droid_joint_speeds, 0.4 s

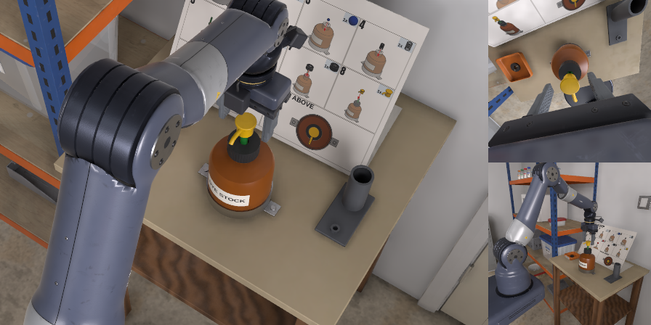R joints 11 37 74 0 69 5, 549 -92 948, 0 0 -100, -27 -96 0, 67. Torso joints 455. Camera -127 -230 1910, 53 10 -84, 28 -96 6

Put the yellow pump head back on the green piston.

[-0.03, -0.29, 0.06, -0.03, 0.22, 0.03, 0.37, 0.000]
